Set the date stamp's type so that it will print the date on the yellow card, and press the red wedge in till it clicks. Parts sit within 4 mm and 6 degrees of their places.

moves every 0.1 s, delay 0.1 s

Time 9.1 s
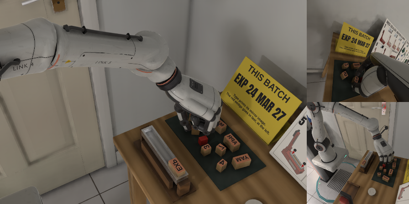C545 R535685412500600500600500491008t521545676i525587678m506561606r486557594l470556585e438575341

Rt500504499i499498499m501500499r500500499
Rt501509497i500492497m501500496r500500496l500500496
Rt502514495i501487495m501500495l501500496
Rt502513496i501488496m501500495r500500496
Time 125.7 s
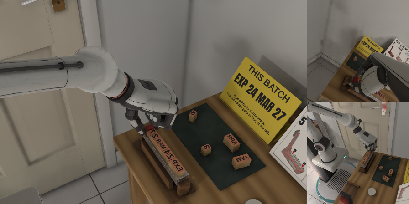C545 R502672400499600500589501546007t522546676i522584678m509564589r485561579l469560572e407572310

R500501500
hold
R500500499
hold
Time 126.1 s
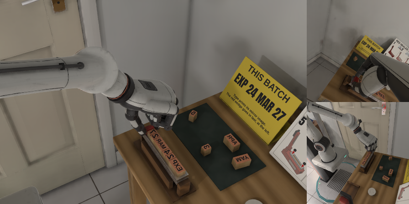C545 R502672400499600500589500546007t522546676i522584678m509564589r485561579l469560572e408572310

Rt501506498i501493498
Rt500502499i500498499
Rt500499500i500501500
Rt500499500i500502500
Rt500498500i500502500
Rt500498500i499502500
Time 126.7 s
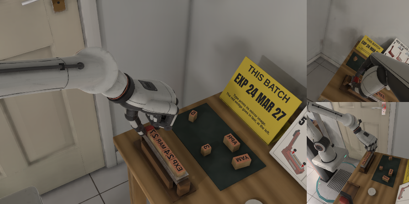C545 R502672400499600500589500546009t522544676i522586678m509564589r485561579l469560572e408572310

Rt500495500i499507500m500499502r500499502l500499502
Rt500495500i499510500m500500503l500500504
Rt500497500m500499510r500497508l501498505
Ri500503500m500499507r500498505l502497508
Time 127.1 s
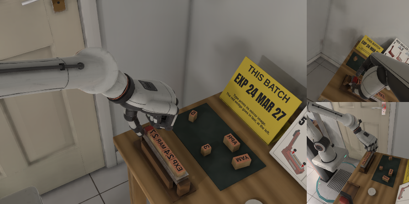C545 R502673400499600500589501546019t522539676i521594678m509563591r485560582l468559575e408572310

Ri500499500m500497507r501496506
Rm499498506r501498505l500500504
Rl500500503
Rr500500503
